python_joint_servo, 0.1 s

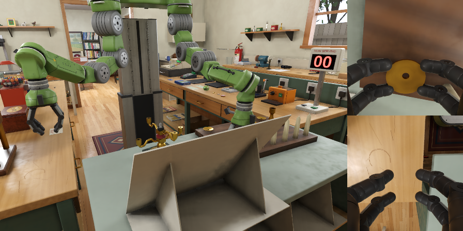R joints 47 -12 72 54 117 151 -20, 371 -508 1030, 0 0 -100, 0 100 0, 29, tips 18 -23 147, 18 22 147, -18 22 147, -18 -22 147. L joints -3 32 33 21 33 -104 -46, 640 171 918, 0 0 -100, -16 99 0, 33, tips 18 25 130, 18 -24 129, -18 -22 129, -18 24 129. Torso joints 817. Base. Camera 1216 -419 1321, -84 42 -33, 45 89 -2
right.servo_j([0.820, -0.201, 1.253, 0.938, 2.047, 2.636, -0.343])
right.gripper.move(0.029)
right.move_thumb(0.018, -0.023, 0.147)
right.move_index(0.018, 0.022, 0.147)
right.move_middle(-0.018, 0.022, 0.147)
right.move_ring(-0.018, -0.022, 0.147)
left.servo_j([-0.046, 0.556, 0.575, 0.374, 0.571, -1.815, -0.796])
left.gripper.move(0.033)
left.move_thumb(0.018, 0.025, 0.130)
left.move_index(0.018, -0.024, 0.129)
left.move_middle(-0.018, -0.022, 0.129)
left.move_ring(-0.018, 0.024, 0.129)
torso.move(0.817)
base.move(0.000, 0.000, 0.000)

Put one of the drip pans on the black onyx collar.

right.gripper.move(0.030)
right.move_thumb(0.018, -0.023, 0.146)
right.move_index(0.018, 0.023, 0.147)
right.move_middle(-0.018, 0.023, 0.147)
right.move_ring(-0.018, -0.023, 0.147)
left.servo_j([-0.048, 0.553, 0.580, 0.374, 0.572, -1.818, -0.792])
left.gripper.move(0.018)
left.move_thumb(0.018, 0.019, 0.128)
left.move_index(0.018, -0.012, 0.125)
left.move_middle(-0.018, -0.013, 0.125)
left.move_ring(-0.018, 0.013, 0.125)
